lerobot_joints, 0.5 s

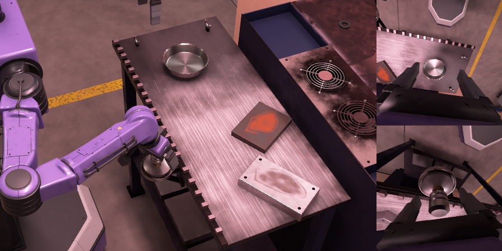R joints 93 112 84 133 67 81 148, 373 -394 51, 30 17 -94, -50 86 0, 94. L joints 152 -11 36 72 21 -95 67, 489 -26 264, 0 0 -100, 0 100 0, 94. Torso joints 694. Camera -9 -1384 1358, 29 61 -74, 92 -40 3
{"right_j1.pos": 92.9, "right_j2.pos": 111.7, "right_j3.pos": 84.0, "right_j4.pos": 133.5, "right_j5.pos": 66.7, "right_j6.pos": 81.3, "right_j7.pos": 147.7, "right_grip.pos": 100, "left_j1.pos": 152.5, "left_j2.pos": -10.8, "left_j3.pos": 35.5, "left_j4.pos": 71.9, "left_j5.pos": 21.0, "left_j6.pos": -95.4, "left_j7.pos": 66.5, "left_grip.pos": 100, "t1.pos": 694.5}

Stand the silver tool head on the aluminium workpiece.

{"right_j1.pos": 93.0, "right_j2.pos": 111.7, "right_j3.pos": 84.0, "right_j4.pos": 133.4, "right_j5.pos": 66.8, "right_j6.pos": 81.4, "right_j7.pos": 147.6, "right_grip.pos": 29, "left_j1.pos": 152.5, "left_j2.pos": -10.8, "left_j3.pos": 35.6, "left_j4.pos": 71.9, "left_j5.pos": 21.0, "left_j6.pos": -95.5, "left_j7.pos": 66.5, "left_grip.pos": 100, "t1.pos": 694.5}
